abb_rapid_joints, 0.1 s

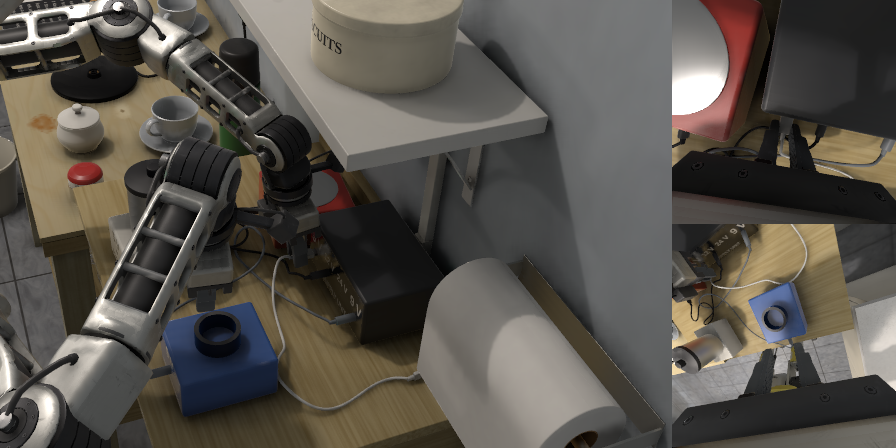R joints 124 78 -96 123 -61 96 -121, 321 -267 214, 4 24 -97, -14 -96 -25, 29. L joints 101 -7 -114 60 -74 70 -117, 519 -66 39, 14 0 -99, 0 -100 0, 15. Torso joints 431. Camera 130 -1008 954, 33 69 -64, 92 -38 6
T_ROB_R: MoveAbsJ [124.2,77.5,-96.1,123.0,-60.6,96.3,-121.2], vmax, fine, tool0;
T_ROB_R: g_MoveTo 28.7;
T_ROB_L: MoveAbsJ [100.6,-6.8,-114.5,59.8,-74.4,70.3,-116.7], vmax, fine, tool0;
T_ROB_L: g_MoveTo 14.7;
Set_torso [430.6];

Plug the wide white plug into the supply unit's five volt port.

T_ROB_R: MoveAbsJ [124.0,77.4,-96.2,122.7,-60.7,96.2,-121.4], vmax, fine, tool0;
T_ROB_L: MoveAbsJ [99.8,-7.7,-114.4,56.6,-74.5,70.7,-118.7], vmax, fine, tool0;
T_ROB_L: g_MoveTo 0.2;
